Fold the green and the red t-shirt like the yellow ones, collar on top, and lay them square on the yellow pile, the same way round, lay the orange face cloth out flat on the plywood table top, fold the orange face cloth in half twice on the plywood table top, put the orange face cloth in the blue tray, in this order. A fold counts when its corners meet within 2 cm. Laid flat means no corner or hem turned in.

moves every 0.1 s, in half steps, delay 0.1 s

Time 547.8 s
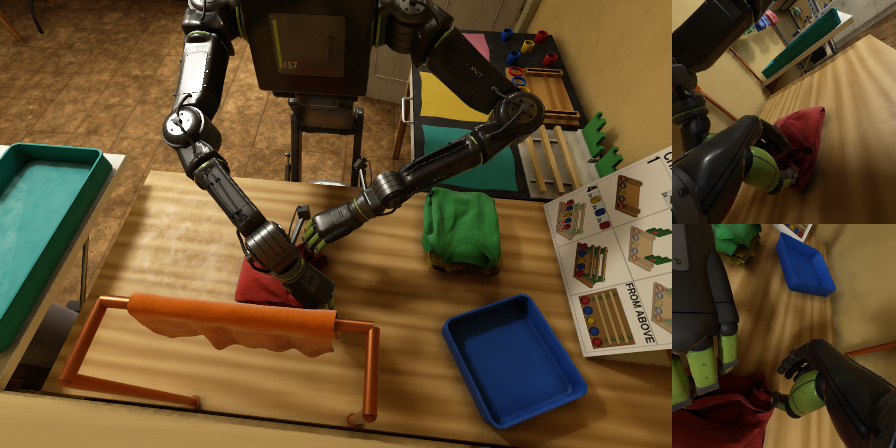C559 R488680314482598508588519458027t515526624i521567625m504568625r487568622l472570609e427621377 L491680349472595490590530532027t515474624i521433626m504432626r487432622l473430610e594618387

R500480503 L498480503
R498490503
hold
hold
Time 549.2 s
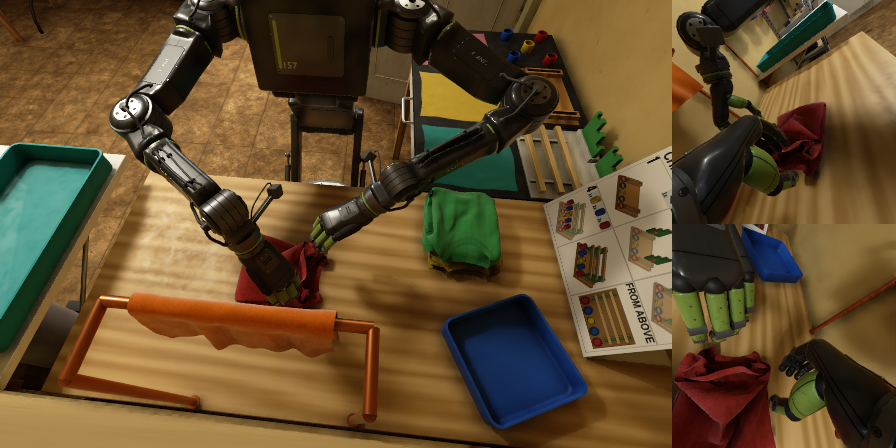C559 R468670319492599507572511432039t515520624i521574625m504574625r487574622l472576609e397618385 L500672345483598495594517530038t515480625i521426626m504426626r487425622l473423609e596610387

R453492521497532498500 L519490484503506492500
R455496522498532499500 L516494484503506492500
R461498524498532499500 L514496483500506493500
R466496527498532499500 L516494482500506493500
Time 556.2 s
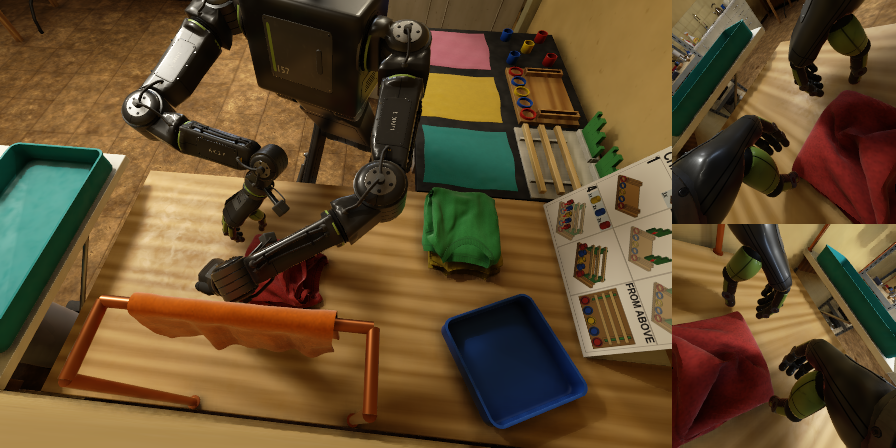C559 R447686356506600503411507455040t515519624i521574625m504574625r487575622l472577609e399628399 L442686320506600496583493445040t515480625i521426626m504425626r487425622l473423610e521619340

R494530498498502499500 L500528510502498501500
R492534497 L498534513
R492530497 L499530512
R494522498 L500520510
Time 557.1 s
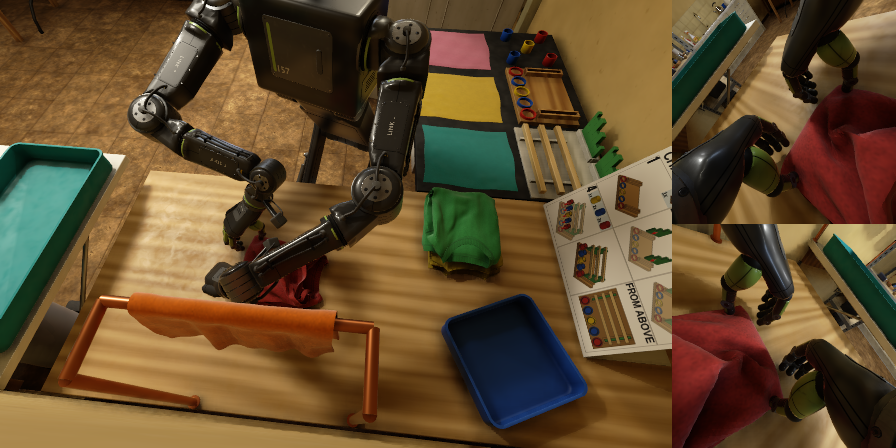C559 R445694355506600503410507456040t515519624i521574625m504574625r487575622l472577609e399632401 L442694322506600497584494446040t515480625i521426626m504425626r487425622l473423610e521624341

hold
L500498503
R500502500 L500502503
R500504500 L500504503
R500504503 L502504501
R500504503 L502504501
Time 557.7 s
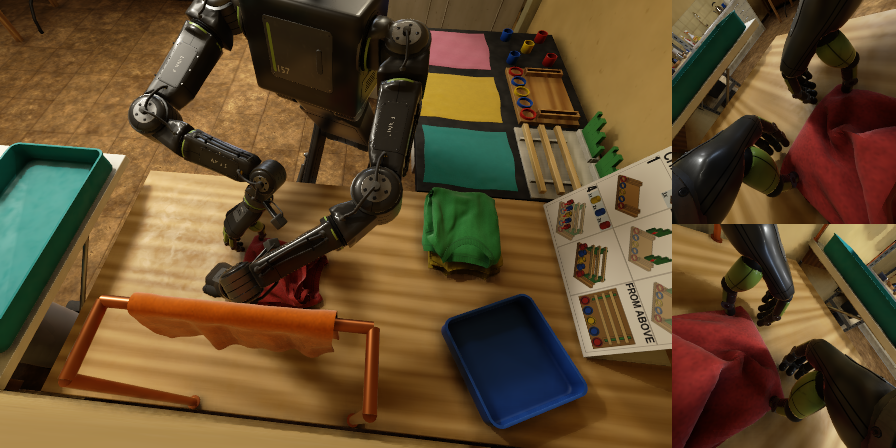C559 R445695354506600503410507456040t515519624i521574625m504574625r487575622l472577609e399633401 L442695322506600497584493446040t515480625i521426626m504425626r487425622l473423610e521625342

R500506503 L500504503
R500506503 L500504503
R500504503 L500504503
R500504503t500503500i500499500m500499500r500494500l500495500 L500504503t500496499i500503499m500502499r500507500l500507500
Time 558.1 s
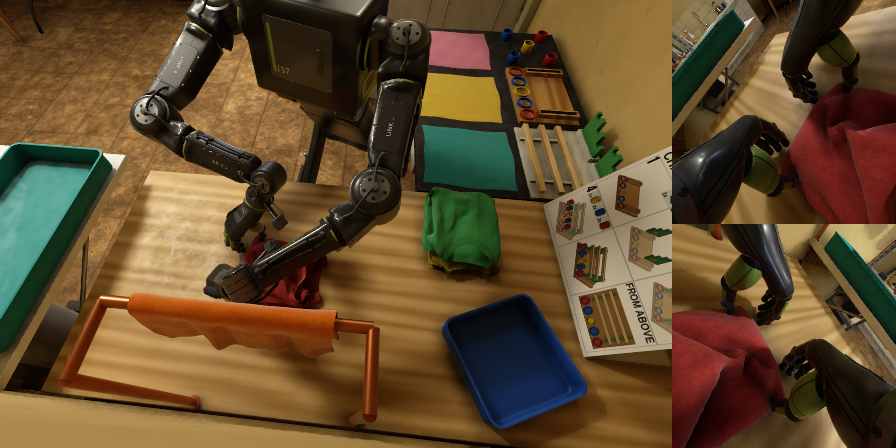C559 R445697355506600503410507456040t515519624i521574625m504574625r487575622l472577609e400633401 L442697322506600497584493446040t515480625i521426626m504425626r487425622l473423610e520626342

R500504503t501509499i500496500m500498500 L502504501t501491499i500505499m500503499
R500506503t500504500i500499500m500499500 L502504501t500497500i500502500m500501500
R500506503t501510498i500495499m500497499r500497500l500497500 L500504503t501495499i500502500m500501500
Rt500499500i500499500m500499500l500497500 L500504503t500499500r500502500l500501500
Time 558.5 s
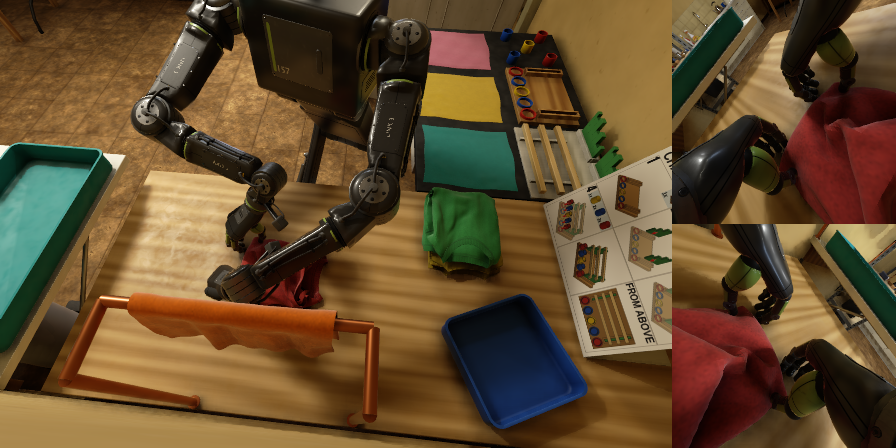C559 R446698355507600502410507456033t515524624i521572625m504573625r487569622l472571609e400634401 L442698322506600497584493446032t515475624i521429625m504427625r487432622l473430610e520626342

R499504502t501509498i500495499m500497499 L500504503t501488497i499506499m500504499l500501500
Rt501517496i500491498m500495499r500499500 L500504503t502480495i499510498m500506499
Rt502522494i500489498m500494499 Lt502480495i499510498m500506499r500501500l500502500
R499504502t502517495r500498500l500498500 Lt501488497m500504499r500502500l500503500
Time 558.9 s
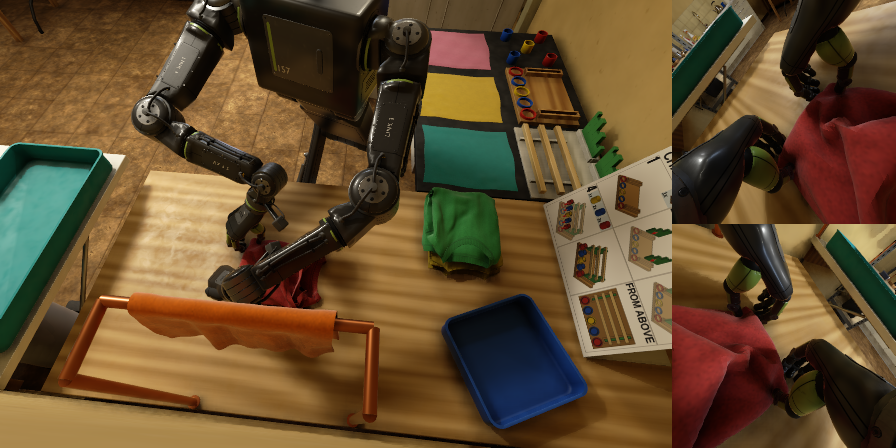C559 R446698355507600503410507456013t516538621i521563623m504568624r487567622l472569609e400634401 L442699322506600497584493446012t516461621i520436624m504433624r487433622l473431610e520627343

Rt501506499m500497500r500496500l500496500 L500502503t500497500m500503500r500504500l500504500
Rt500498501i500498500r500495500l500496500 Lt500502501i500502500m500501500r500504500l500504500
R500502503t499495503i500500501l500496500 L500504503t500504502i501500501m500500501
R500504503t499493503m500500501r500497500 Lt500505502r500502500l500502500
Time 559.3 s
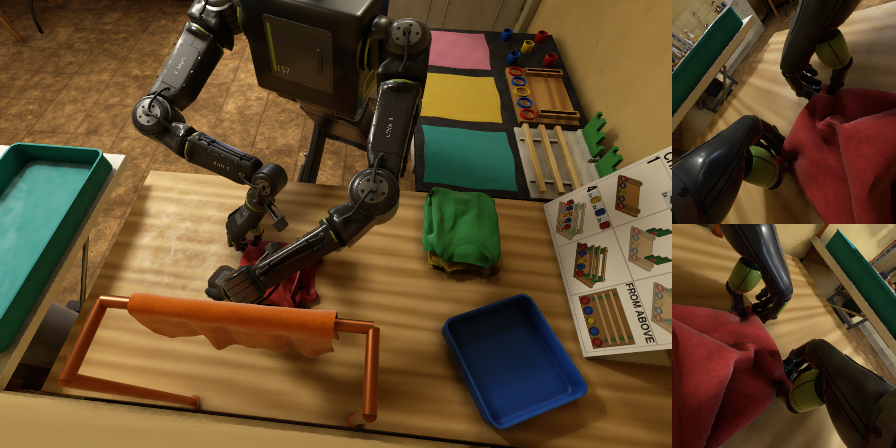C559 R445698354506600502410507456008t516541620i521562624m504565624r487563622l472565609e400634401 L442699322505600497584494446010t516461621i521437624m504435624r487437622l473436610e519627343

Rt499493503i500501501l501498500 Lt499506502r500502500l500502500
Rt499492503r500498500l501498500 Li500499501
Rm500499500 Lt499505502
Rt499492503 Lt499505501
Rt499491502i500501500r500502500l500502500 Lt499506501i500498500r500498500l500498500
Rt499494502i500499500r500499500l500499500 Lt500503501i500499500r500501500l500501500
Rt500498501i500497499m500499500 Lt500498500i500502500m500501500
R502504504t500503500i500495499m500498500 L503504502t501492498i500505499m500502499
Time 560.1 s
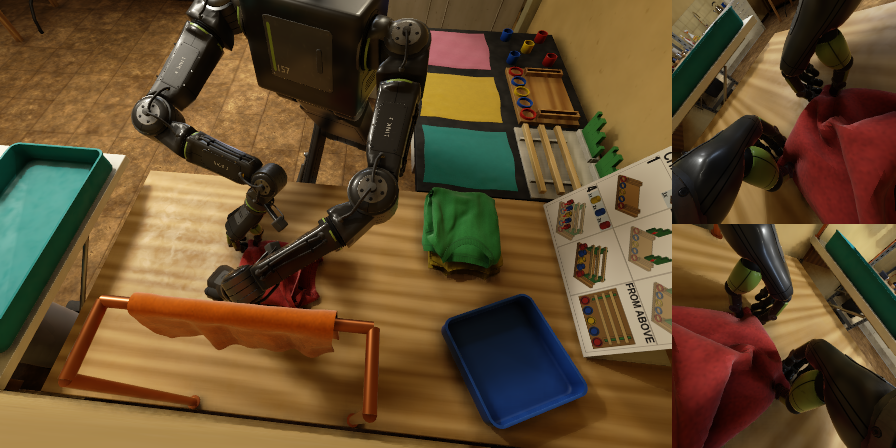C559 R445698354506600502410507456011t516538622i521563625m504565625r487561622l473562609e400634401 L442698322505600497584494446015t515466623i521437625m504434625r487439622l472437610e519627343

Rt500503500 Lt501489497i500507498m500503499
Rt501510497i499492498m500496499 Lt502482493i499511496m500505498
Rt502515495i499490497m500495498r500499500l500499500 Lt502480492i499512496m500505499
Rt503520491i499487495m500493497 Lt503480491i499512496m500505499r500501500
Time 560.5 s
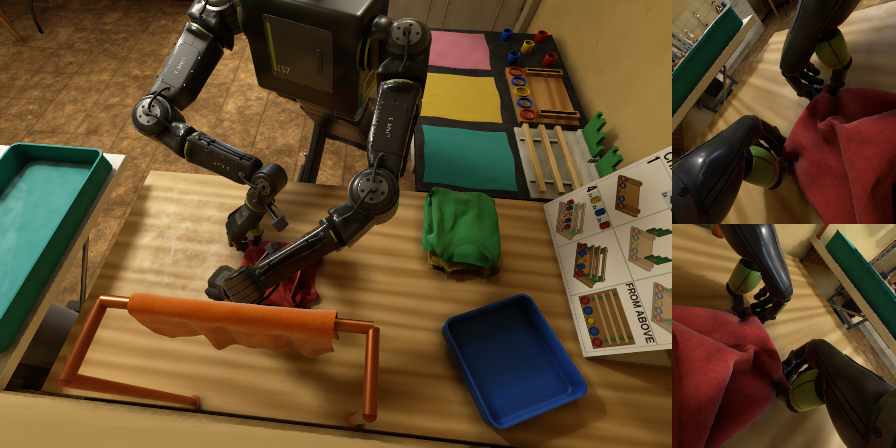C559 R446698354507600502410507456005t516541622i521560625m504562625r487559622l473561609e400634401 L442699322506600497584493446005t515460621i521440624m504438623r487440622l472438610e520627343

Rt503520491i500486495m500494498r500498500l500498500 L500504503t503480492i500513496l500501500
R498504503t503520491m500494498 Lt503480491i500514495m501505498r500502500l500502500
Ri499485495 Lt503479491i499515495m501505498r500502500
Rt502520490m501494498r500498500l500499500 Lt503479490m501506498r500502500l500502500
Rt502520490i499484494m501493498l500498500 Lm500506498
Rt503521490r500498500 Li499516494m500506498r500501500
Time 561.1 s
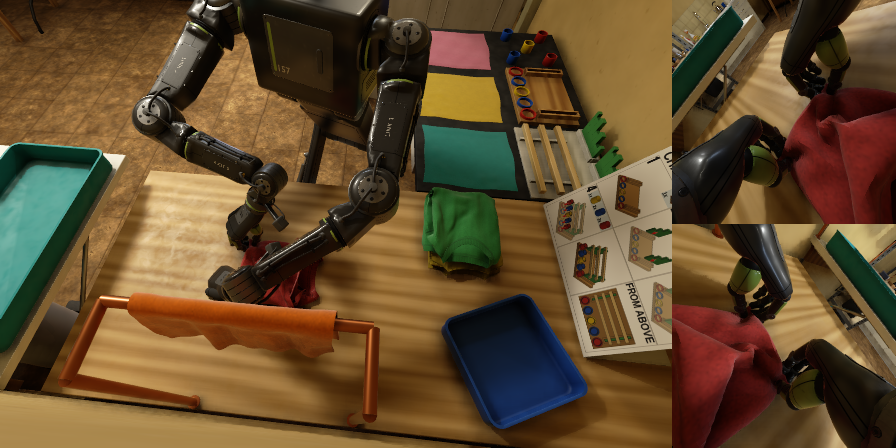C559 R446698354507600502410507456001t516544621i521560625m504560624r487556622l473558609e400634401 L442698322505600497584494446003t516458622i521440625m504440624r487443622l472441610e519627343

Ri499483494 Lm500506498l500501500
Rm500493497l500499500 Lt503478490r500501500
Rr500499500 Lm500506498
Rt502522489i499482493l500499500 Li500517494l500501500
Rm500493497r500499500
R499502504 L500502503m501507497r500501500
R502490504 L502490504t503477489l500501500
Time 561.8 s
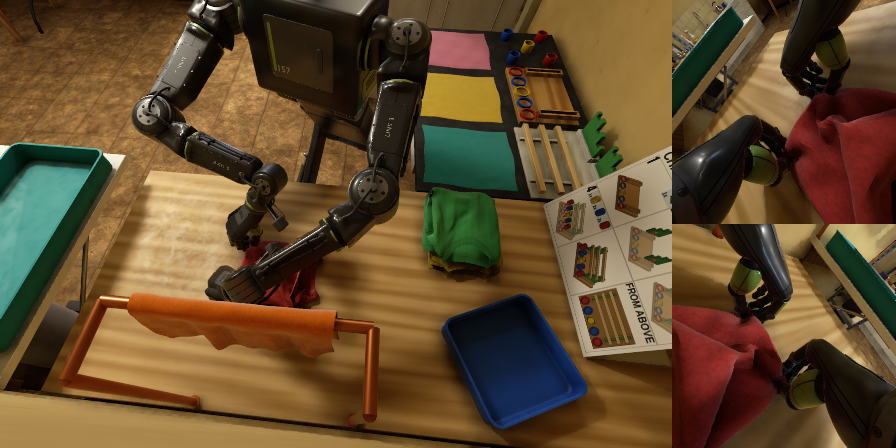C559 R446698354507600502410507456001t516543622i520560625m504559625r487554622l473556609e400634401 L442698321505600497584494446003t516458622i522440625m504440624r487444622l472443610e519627343

R505472503502500501500 L503474502
R510452503m501493497 L508452499i498518493
R513438502500500503500e506468482 L512436497500500503500r500501500
R518432503e509450474 L517432497m500507497
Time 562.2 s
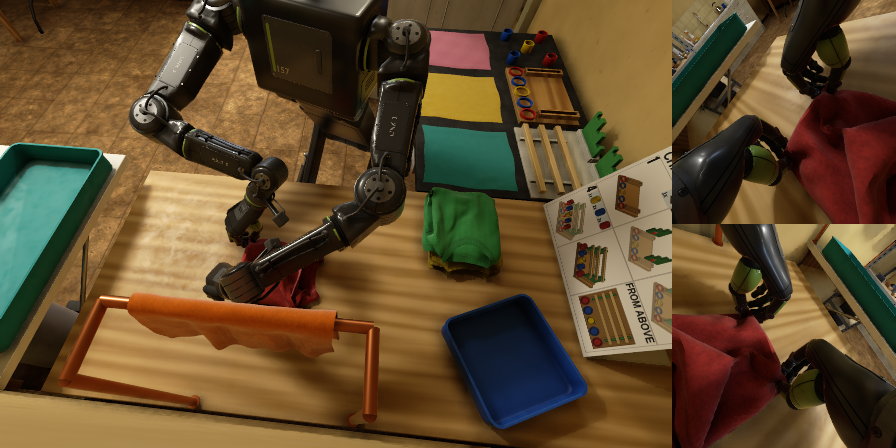C559 R447689355506600503410506456001t516544622i520560625m504559624r487554622l473556609e400630399 L443690321505600497584494446001t516457622i522440626m505441624r487445622l472443610e524623340

R520432502499500502500e512432469 L521432498
R522434504498500503500e515424469 L525432496500500503500t503478489l500501500
R527436504499498504500e521422471 L526436494502498504500
R532438503499498504500t503522489e526422474 L531438495503498502500
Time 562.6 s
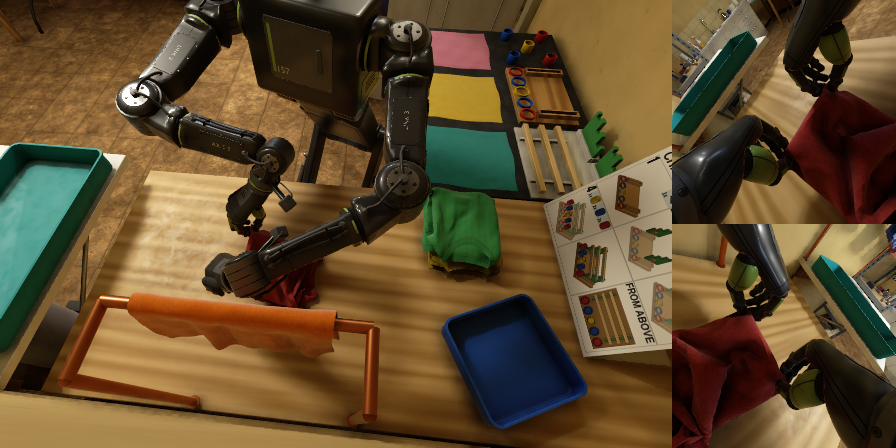C559 R452675355503600502410504456001t516544622i520560625m505559625r487554622l473556609e404614392 L448676319503600497584496446001t516457622i522440626m504441624r487446622l472444610e532616338

R532440500499498504500e534422477 L532438496503498502500
R529442501499496504500l500499500 L532442496502498504500i498519493
R526442501498496503500 L532442493502498504500
R525442503499494502500r500499500 L535442496503498502500
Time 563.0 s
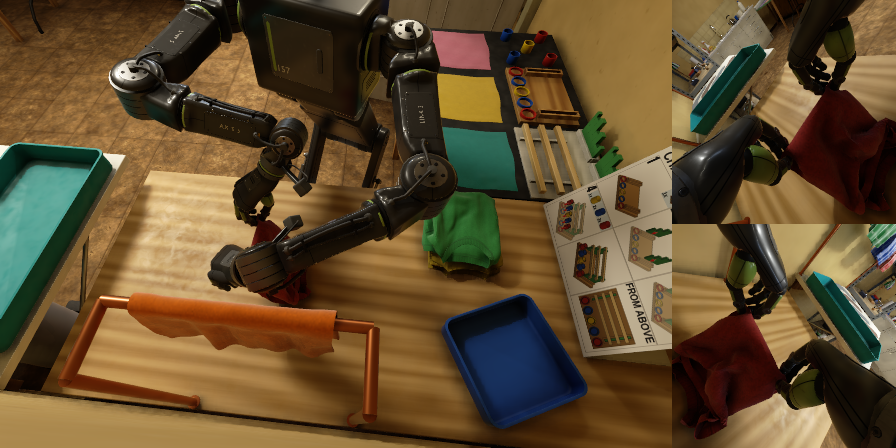C559 R459662354500600501411500454000t516544622i520560626m505559625r487554622l472555609e410602388 L456663318500600499585500447001t516456622i521439626m504441624r487446622l472444609e540610337

R525442503499494502500e527450493 L537440497502494504500t503478489
R528442503498492503500 L540442496502492504500r500501500
R526442501498492503500 L541444495504490505500i499520492
R522444504498490503500 L540444496504488505500e543478506
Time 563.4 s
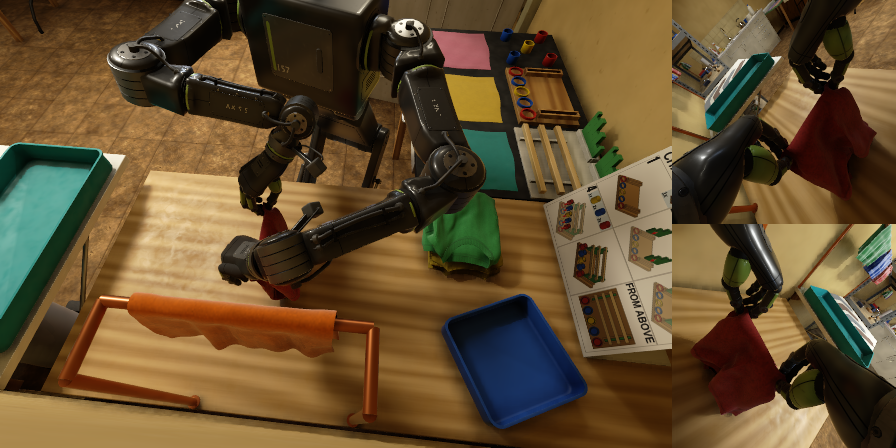C559 R465650354498600499414498449000t516544622i520560626m505559625r487553622l472555609e415593387 L464651317496600501588504452001t515456622i520439626m504441624r487447622l472444609e551606338

R516444502498486503500m500492497e514450505 L538444498502484504500e546474508
R506446502498482503500e506436512 L537444500504480505500e548480512
R497446500497480505500t503522489e495448514 L537444500503478507500e551482514
R493450500497476505500i500481493e482466514 L535450503503476507500
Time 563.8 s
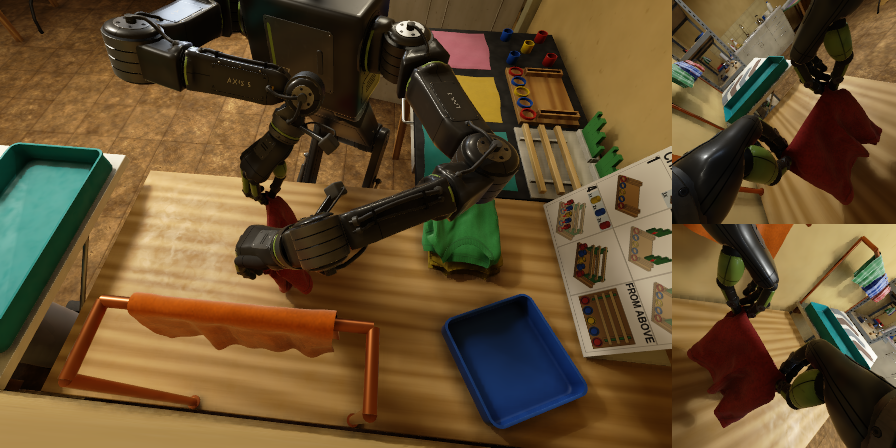C559 R467638353495600497421494439000t516544622i520560626m504558625r487553622l472555609e416581389 L473639316492600503593509464001t514456621i520439626m504441624r487447622l472444609e562601340

R490456497498474503500e478468516 L529454504501474506500
R486462495496474502500e475462521 L524462507501474506500
R486466495496474502500t502522489e474456526 L520466507501474506500
R482470497496472502500e469466527 L516470509502474504500m500507497
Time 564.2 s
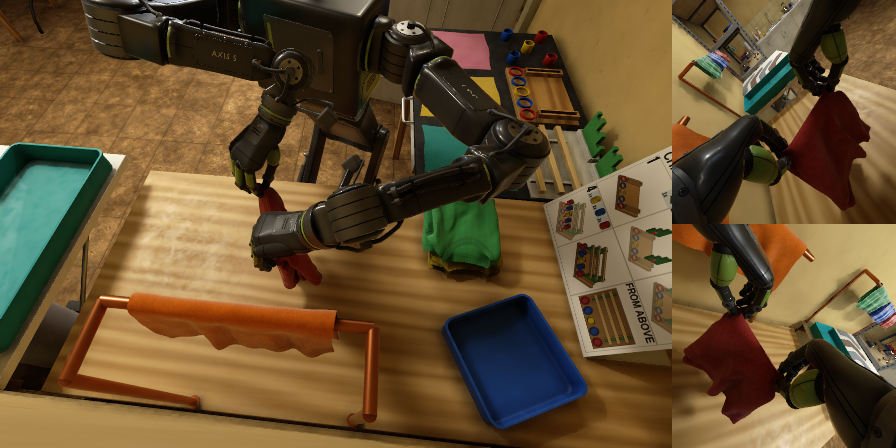C559 R465630352493600493435491424000t517544622i522560626m504558625r487553622l472555609e411573394 L478631317487599502598513483000t514456621i520439626m504441624r487447622l472444609e572598345

R480474498496472502500 L515474510502474504500
R475478497496474502500 L512478511499474504500
R475482497497476500500i498480492 L509480511499476504500
R480486498497480500500 L505486511500480503500
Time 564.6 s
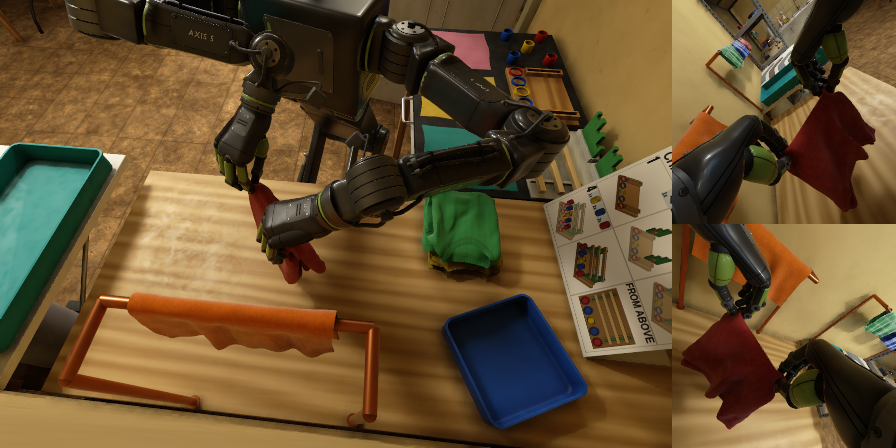C559 R460626350493599490452488413000t517545622i522561626m504558625r487553622l472555609e402570399 L481626319483599499599517502000t514456621i520440626m504441624r487447622l472444609e579597349

R484490501497484500500 L503492507500486503500
R490494500l500499500 L501494506
R496498502500498500500t501522489 L500496503500498500500
hold
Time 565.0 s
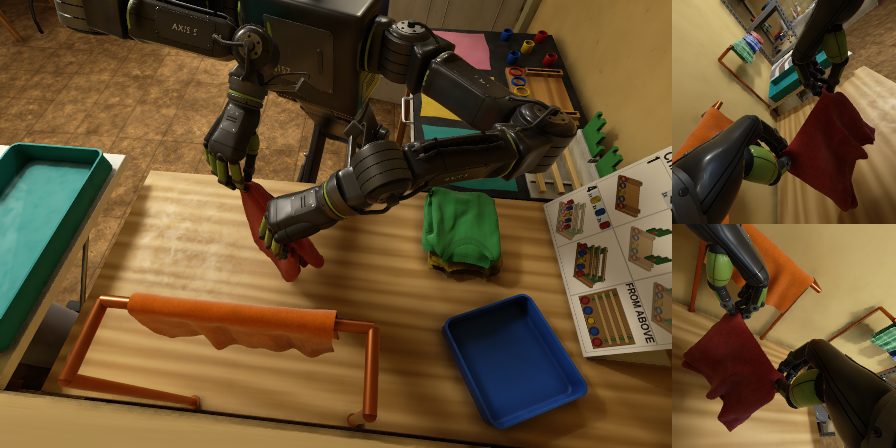C559 R458624350494599488458487410000t518545622i523560626m504558625r487553622l472555609e399570401 L481625320482598499598518509000t513456621i520440626m504441624r487447622l472444609e581596350

Rr500499500
hold
hold
hold
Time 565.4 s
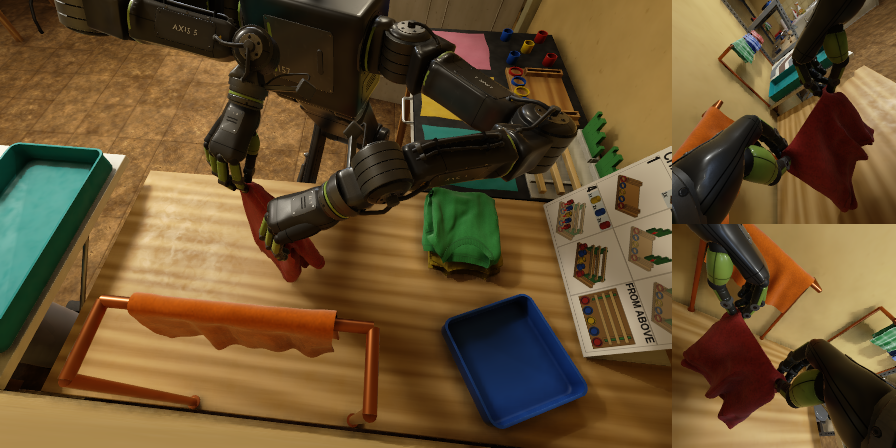C559 R458625350494599488458487410000t518545622i523561626m504558625r487552622l472554609e399571401 L481625320482598499598518509000t513456621i520440626m504441624r487447622l472444609e581596350

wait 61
B499500503
B498502511
B496504523
B494506534
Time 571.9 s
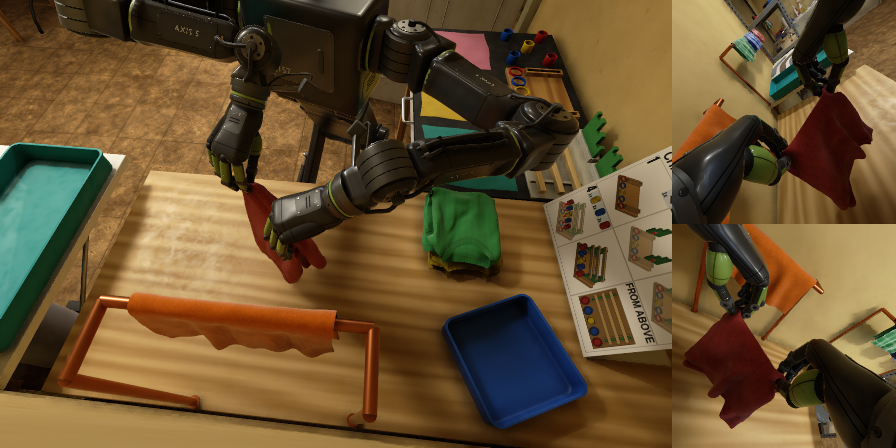C559 R462625349494599488461487409000t518545622i523561626m504558625r487552622l472554609e402571398 L486625320483598498598517512000t513456621i520440626m504441624r487447622l472444609e585596353

B492507545
B490509554
B489510562
B488511567
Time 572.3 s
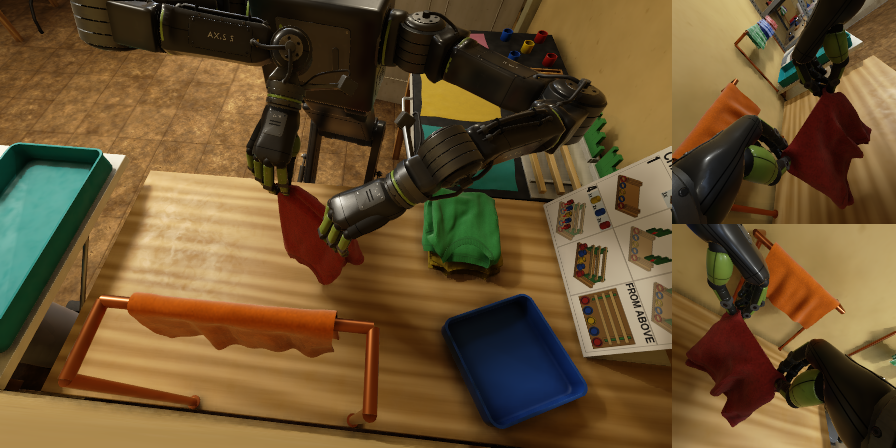C559 R484625348496599487476487404000t518545622i523561626m504558625r487552622l472554609e416570387 L512625323483598495595518527000t513456621i520440626m504441624r487447622l472444609e604596372

B486512572
B485512576
Rm500492497 B486512578
B486512578
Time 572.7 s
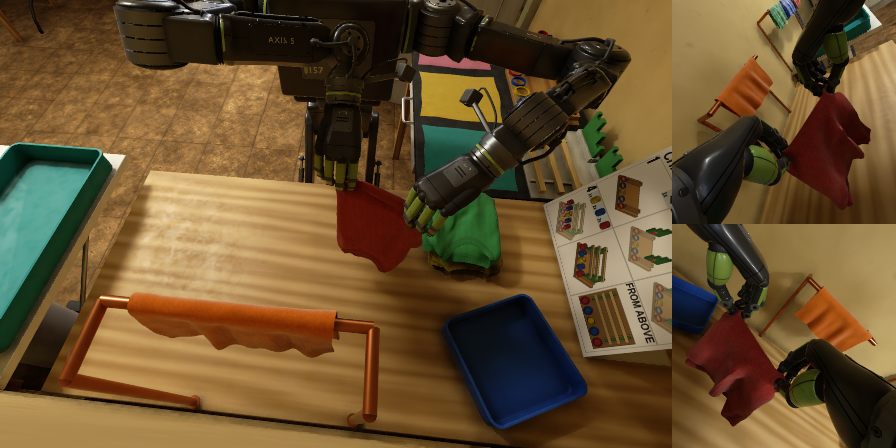C559 R514625353499599487498487401000t518545622i523561626m504558625r487552622l472554609e439570375 L547625334484598492586518548000t513456621i520440626m504441624r487447622l472444609e626596403

B486512575
B487512572
B488511566
B489510559
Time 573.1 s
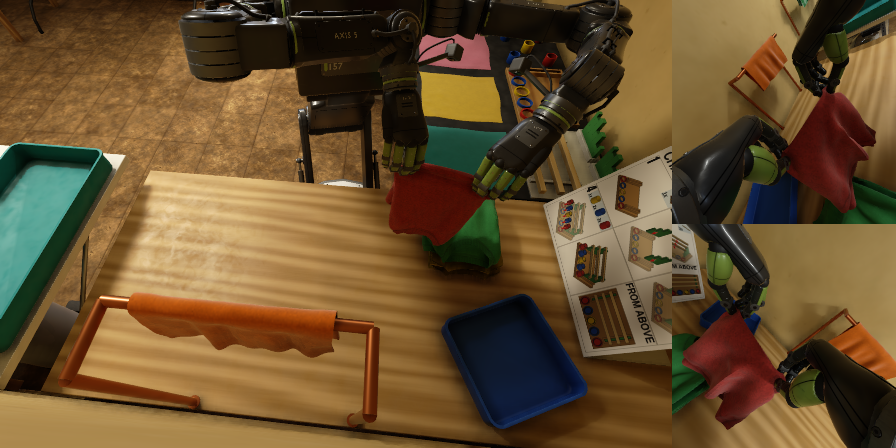C559 R542624363502599487520487403000t518545622i523561626m504557625r487552622l472554609e463570369 L578625353487598488573518566000t513456621i520440626m504441624r487447622l472444609e639596436

B490508551
B492507541
B495505530
B497503519
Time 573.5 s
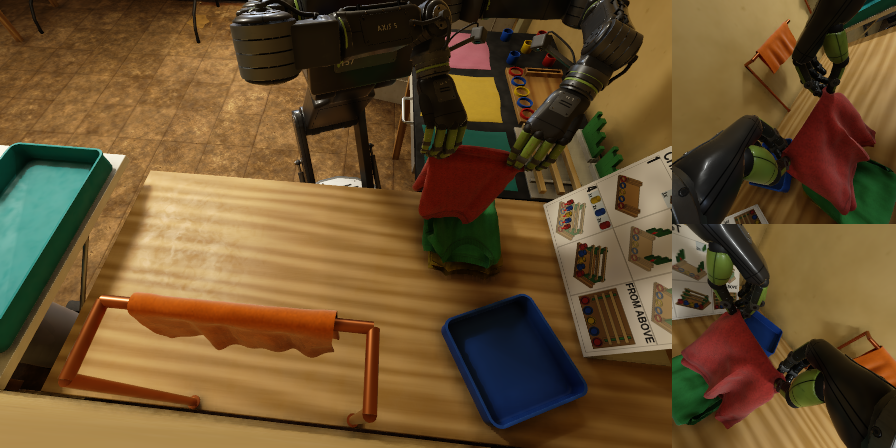C559 R556624373504599487533487406000t519545622i523561626m504557625r487552622l472554609e478571367 L594625367488598487564518574000t513455621i520440626m504442624r487447622l472444609e644596457

B499501509
Rt500523489
hold
hold
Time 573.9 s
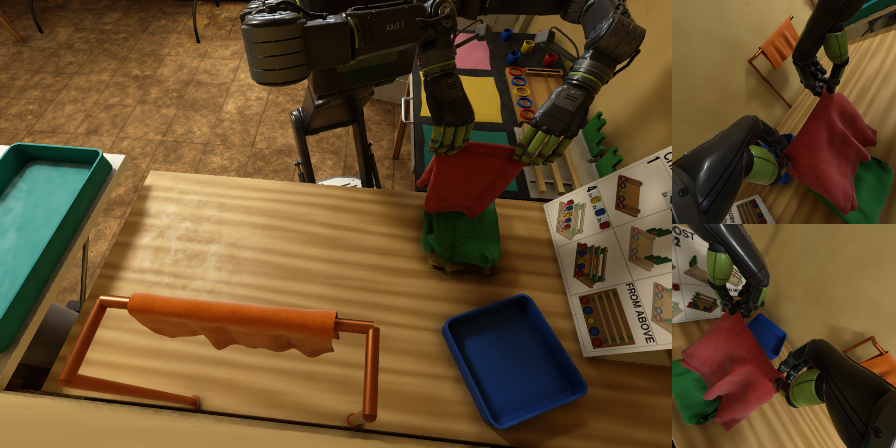C559 R558625373504599487534487407000t519545622i523561626m504557625r487552622l472554609e479571367 L595625368488598487563518576000t513455621i520440626m504442624r487447622l472444609e644596460

Rt500523488i497478492m501492496r500499500l500499500
hold
hold
hold
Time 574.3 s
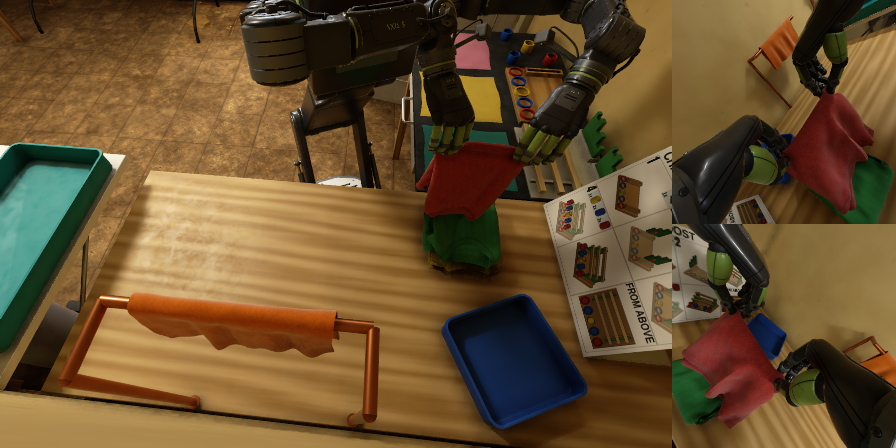C559 R558624373504599487534487407000t519545622i523561627m504557625r487551622l472553609e480571367 L595625368488598487563518575000t513455621i520440626m504442624r487447622l472444609e644596460

hold
Rm500491496
R498498503
hold
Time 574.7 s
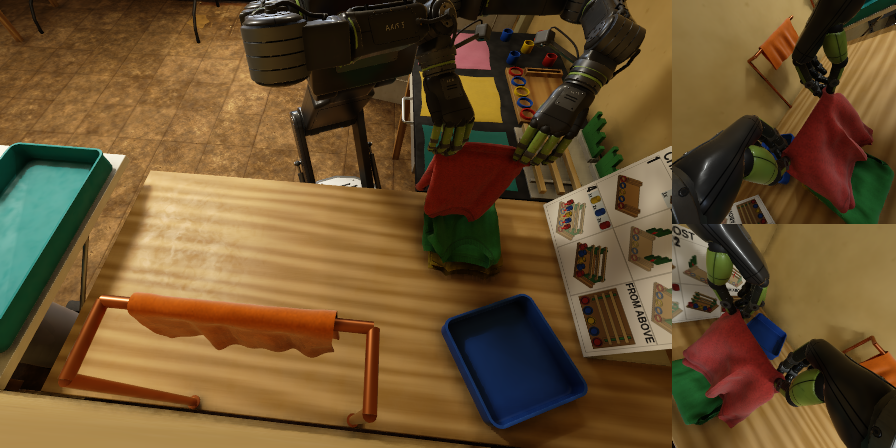C559 R558625373504599487534487407000t519545622i523561627m504557625r487551622l472553609e480571367 L595625368488598487563518575000t513455621i520440626m504442624r487447622l472444609e644596460

R497498500r500499500l500499500 L497498500
R498498489 L498498489
R500500473 L500498476499500502500
R503502455 L503500458
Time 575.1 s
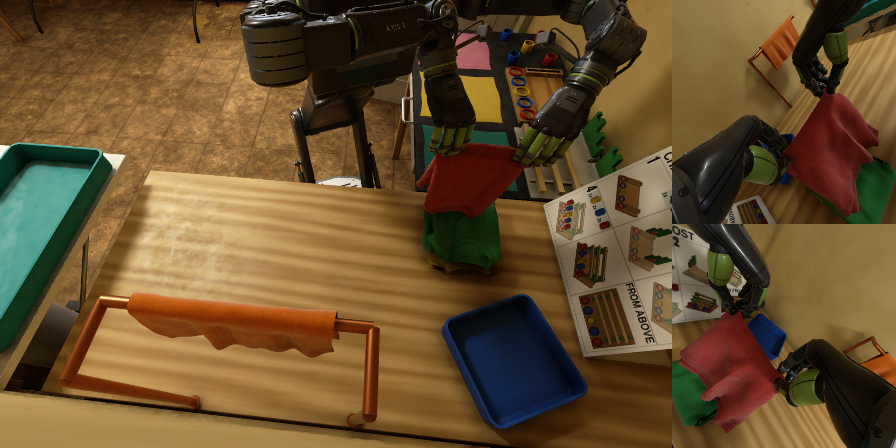C559 R558625370504599487534487407000t519545622i523561627m504556625r487550622l472552609e479571367 L596625365488598486563518575000t513455621i520440626m504442624r487447622l472444609e644596458

R505502445 L507502446497500500500
R505502437 L505502442497500500500
R507502436 L504500444496500502500
R507500439e489510495 L505500445
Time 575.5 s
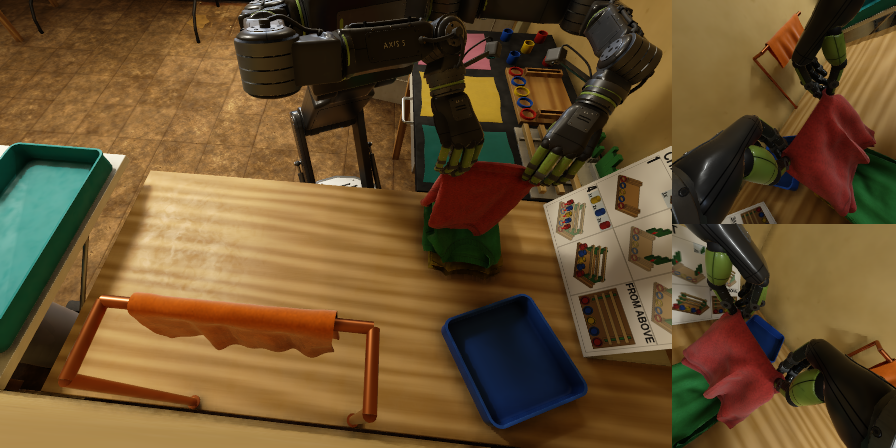C559 R560626357504599488534487407000t519545622i523561627m504556625r487550622l472552609e476575365 L597626353487598485563520575000t512455621i520440626m504442624r487447622l472444609e641598447

R506502440i497478491e493508495 L505500445497498500500
R507502439e496512495 L506500443496498502500
R508502437e499516494 L507502441
R508502437500500497500t500524487e499518494 L507504441497500500500
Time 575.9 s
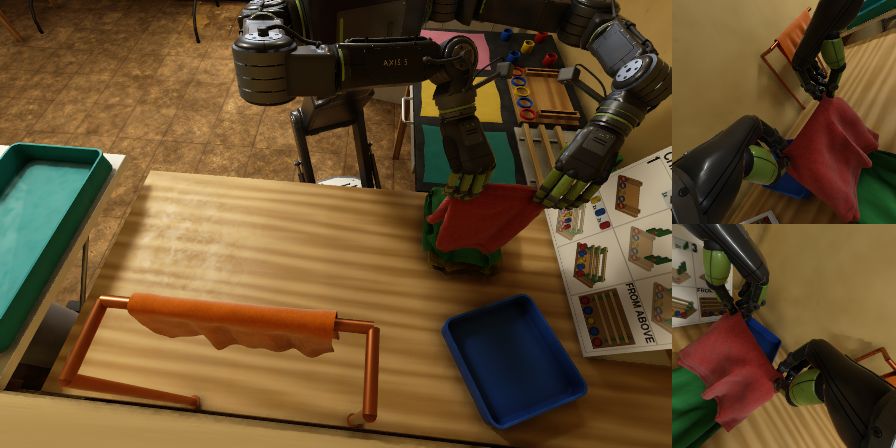C559 R562627344503599488534487407000t519545622i524561627m504556625r487550622l472552609e475577364 L599627340485597483562522575000t512455621i520440626m504442624r487447622l472444609e636599437

R508500437e501516496 L506500443497500500500
R505500437e505514496 L504500444496500502500
R506500440 L502498445
R505498452 L503498455497498500500
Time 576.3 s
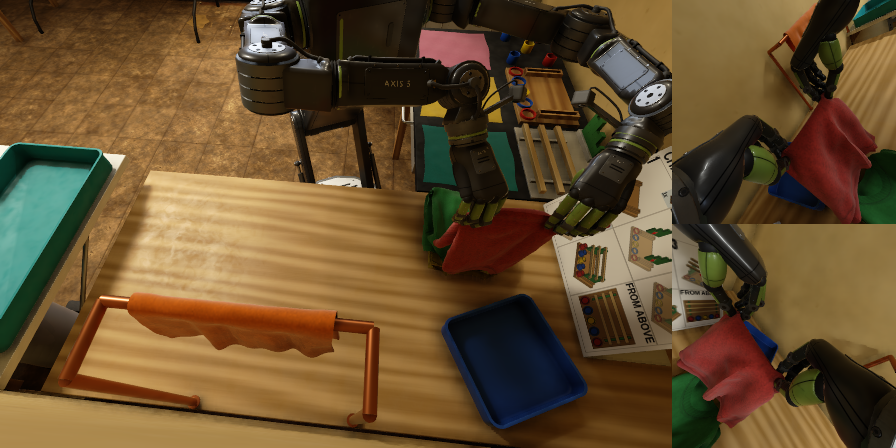C559 R564627330504599488534487407000t519545622i524561627m504556625r487550622l472552609e476580363 L601627327483597482562525574000t512455621i520440626m504442624r487447622l472444609e628599426

R502498467 L502498470
R499498484 L500498486
L498496499498500499500
R497496500
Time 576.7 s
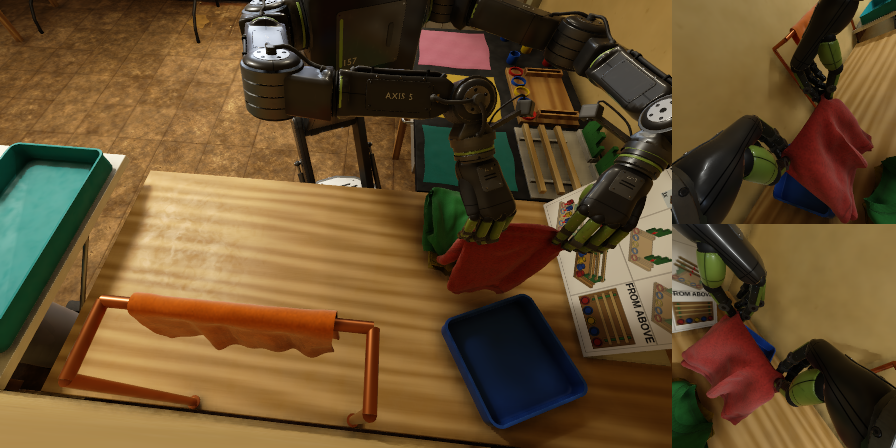C559 R565628325504599488534487407000t519545622i524561627m504556625r487550622l472552609e477581363 L601628322483597481562525574000t512455621i520440626m504442624r487447622l472444609e625599422

R497496500498500499500
L496498502
hold
hold
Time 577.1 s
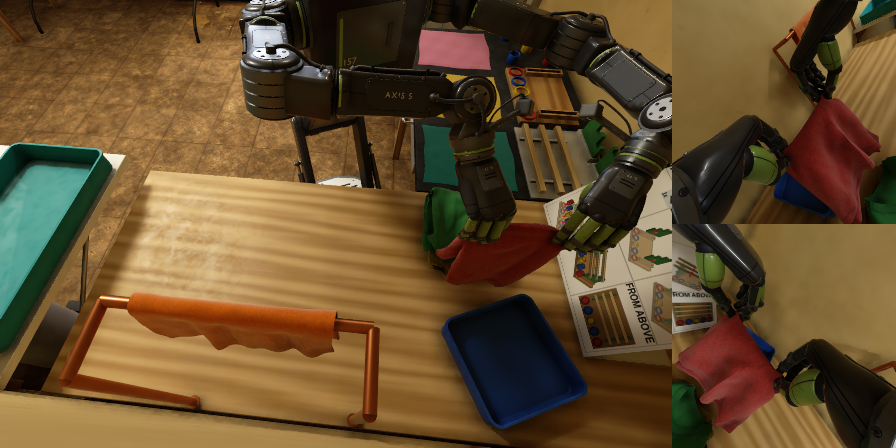C559 R565628325505599487534486407000t519545622i524561627m504556625r487550622l472552609e477581363 L601628322484597481562525574000t512455621i520440626m504442624r487447622l472444609e625599422

hold
hold
hold
hold
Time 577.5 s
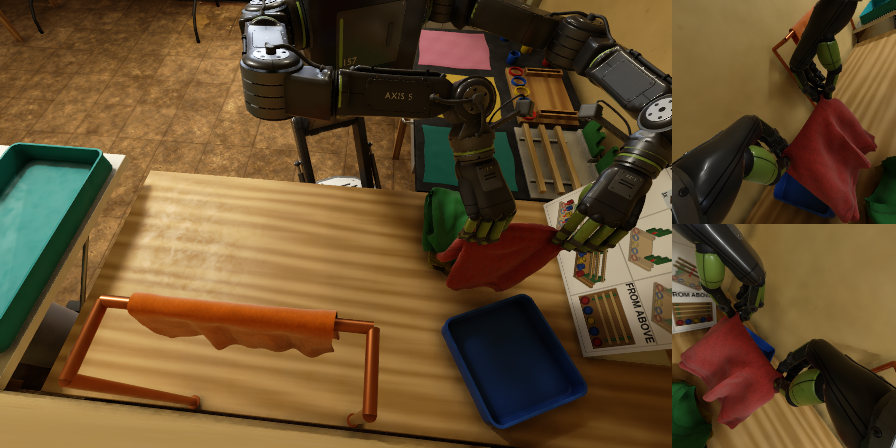C559 R565628325505599487534486407000t519545622i524561627m504556625r487550622l472552609e477581363 L601628322484597481562525574000t512455621i520440626m504442624r487447622l472444609e625599422

hold
hold
hold
hold
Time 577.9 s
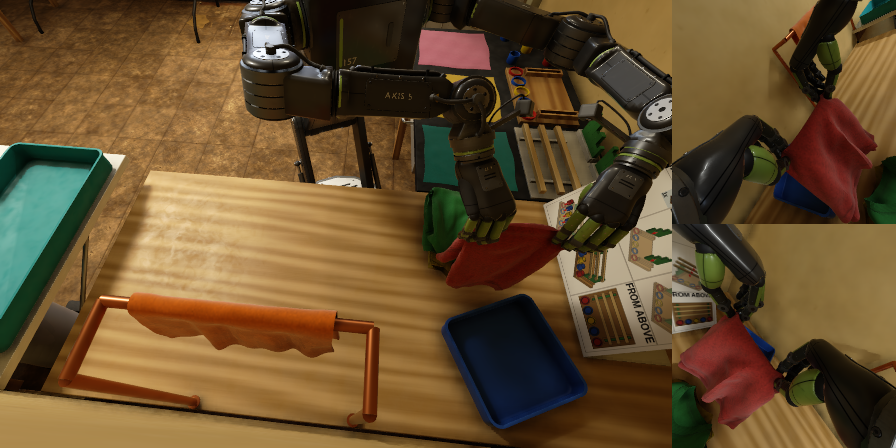C559 R565628325505599487534486407000t519545622i524561627m504556625r487550622l472552609e477581363 L601628322484597481562525574000t512455621i520440626m504442624r487447622l472444609e625599422

hold
hold
hold
hold
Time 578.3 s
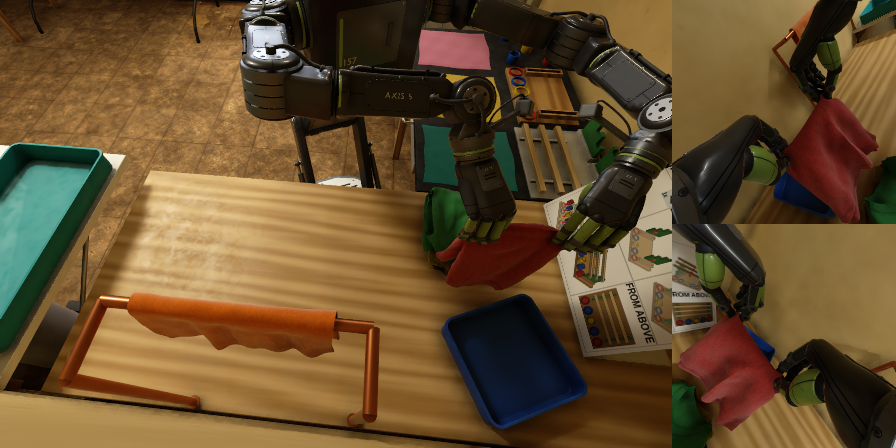C559 R565628325505599487534486407000t519545622i524561627m504556625r487550622l472552609e477581363 L601628322484597481562525574000t512455621i520440626m504442624r487447622l472444609e625599422

hold
hold
hold
hold
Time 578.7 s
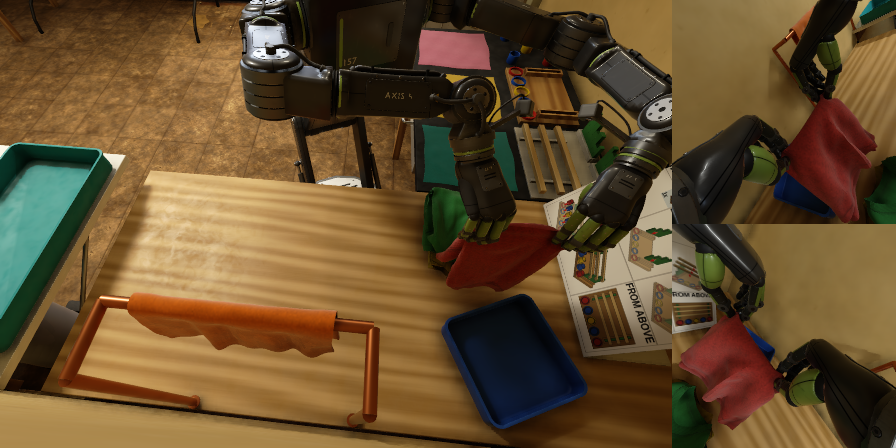C559 R565628325505599487534486407000t519545622i524561627m504556625r487550622l472552609e477581363 L601628322484597481562525574000t512455621i520440626m504442624r487447622l472444609e625599422

hold
hold
hold
hold
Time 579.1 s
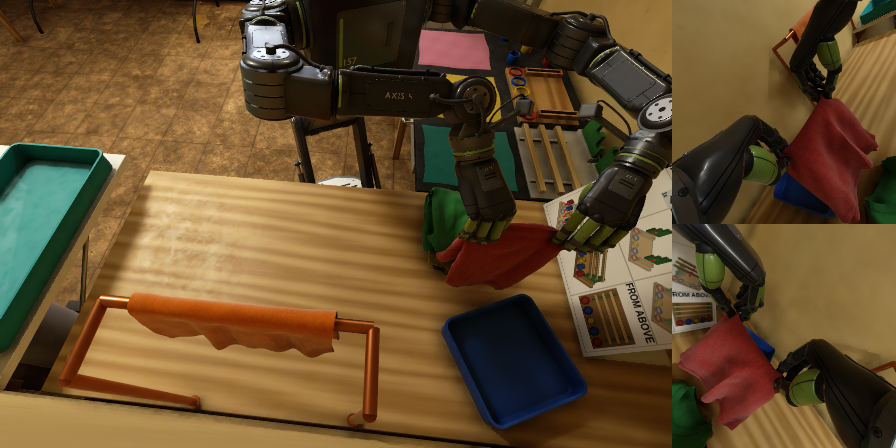C559 R565628325505599487534486407000t519545622i524561627m504556625r487550622l472552609e477581363 L601628322484597481562525574000t512455621i520440626m504442624r487447622l472444609e625599422

R496502495 L496502495499500502500
R494508488497500500500 L495508487497500500500
R491518479496500499500 L491518479497500500500
R489524475495498497500 L491524474496500502500
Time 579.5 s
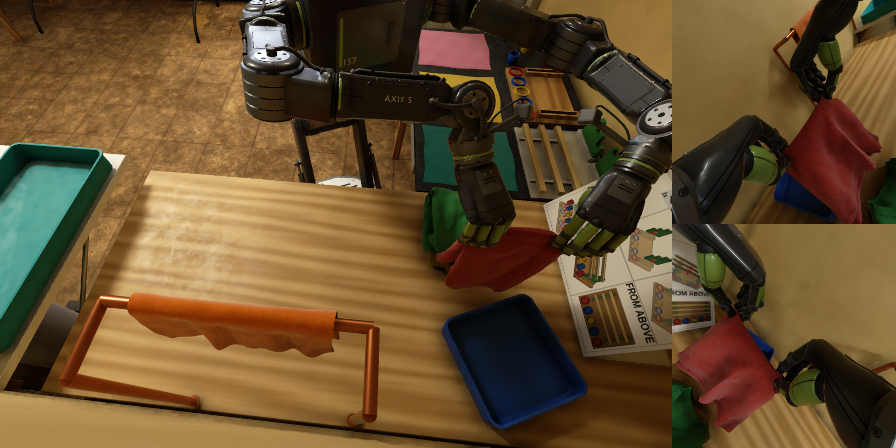C559 R564630322505599486534485407000t519545622i524561627m504556625r487550622l472552609e476583362 L601630319483596479562527574000t512455621i520440626m504442624r487447622l472444609e623601419

R488530479 L489530477496500502500
R491532489497500498500 L490534486496498502500
R494538498496500499500e502518497 L495538497
R497540505e502516497 L498540503497500500500e500520497
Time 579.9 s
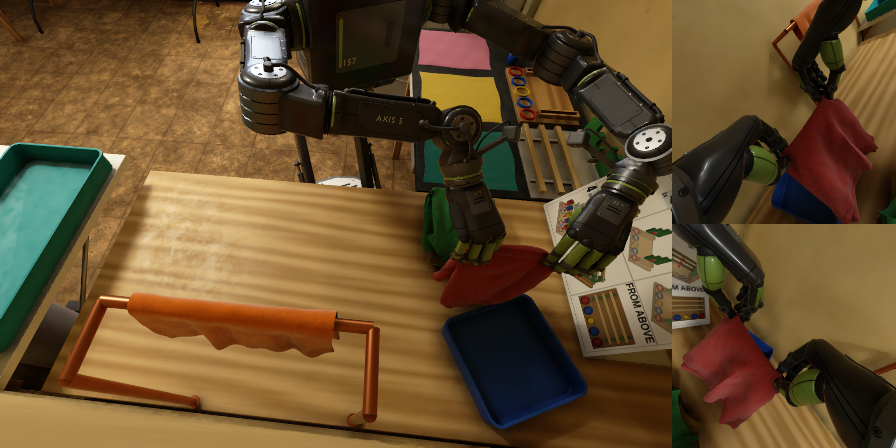C559 R563638319506598483534482408000t519545622i524561627m504556625r487550622l472552609e475587361 L599638315481596477561529574000t512455621i520440626m504442624r487447622l472444609e620606417

R497540508498500499500 L500540507e499522502
R497540510497500498500 L500538510496500502500e504526505
R498530523 L499530522e518520520
R499518536 L500520537498500503500
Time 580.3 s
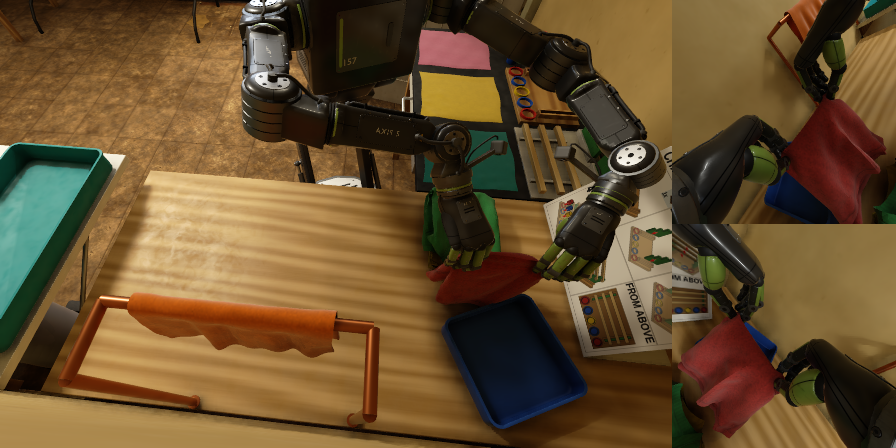C559 R563646321507598481534480408000t519545622i524561627m504556625r487550622l472552609e475591361 L599647317480595475561532573000t512455621i520440626m504442624r487447622l472444609e623610420

R500510544498500499500 L502510546
R501506547 L503504547497500500500
R502506546 L503506547497500500500
R501506543 L503508544498500503500
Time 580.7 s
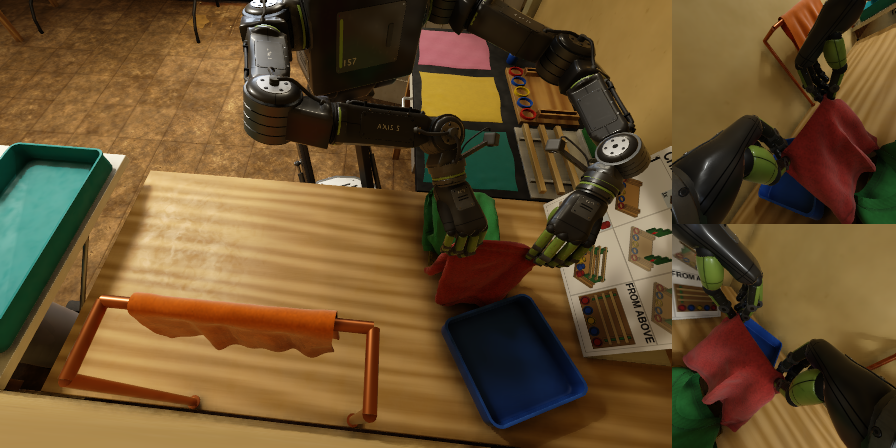C559 R564648331507598480534479408000t519545622i524561627m504556625r487550622l472552609e475592361 L600649326479594473560534572000t512455621i520440626m504442624r487447622l472444609e631613430

R500510542500500500500 L501512543
R500512542498500499500e513500502 L500512542499500502500
R498514540 L499514543499500502500
R500514542 L500516542498500503500
